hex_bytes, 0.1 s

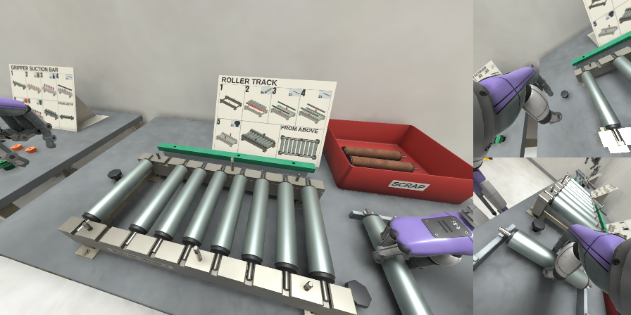R 317 365 117, 0 100 0, -97 0 22, 20, tips 15 23 124, 15 70 125, 7 45 63, -10 42 56. L -404 189 255, 0 100 0, 0 0 -100, 26, tips 15 -18 124, 15 -76 125, 7 -43 74, -10 -40 66. Base. Head 0 39. Camera 1200, 0 63 78, 100 0 0

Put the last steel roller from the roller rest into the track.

7FE7FF7BC800800800F2A800800800800800800800800800800800800800800800800800800B9A800800800800800800800800800800800800800800800800800
